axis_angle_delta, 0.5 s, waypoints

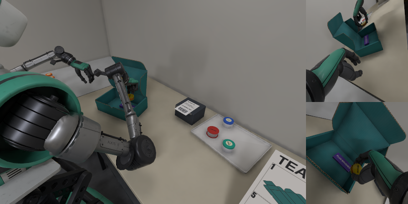R 501 -80 126, 4 -2 -100, 97 25 3, 30, tips 15 24 124, 24 67 125, 6 72 125, -10 43 56, -22 42 51. L 521 258 123, 7 -20 -98, -34 92 -21, 23, tips 15 -28 125, 23 -65 126, 6 -66 126, -10 -40 66, -22 -39 60. Base. Camera -36 -558 576, 70 43 -57, 51 -86 -2

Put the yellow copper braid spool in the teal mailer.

right position: 4.3 4.7 -2.7; rotation: 0.08 0.34 0.94 6.7; gripper: 1.5; thumb: 0.2 1.9 -0.5; index: -0.1 -0.7 -0.2; middle: 0.0 -1.2 -0.4; ring: 0.0 -0.1 0.0; little: 0.0 -0.1 0.0
left position: 0.0 0.0 0.0; rotation: -0.99 0.13 0.04 0.1; gripper: 2.3; thumb: 0.0 0.0 0.0; index: 0.0 0.0 0.0; middle: 0.0 0.0 0.0; ring: 0.0 0.0 0.0; little: 0.1 0.0 0.0
base: 0.0 0.0 0.0
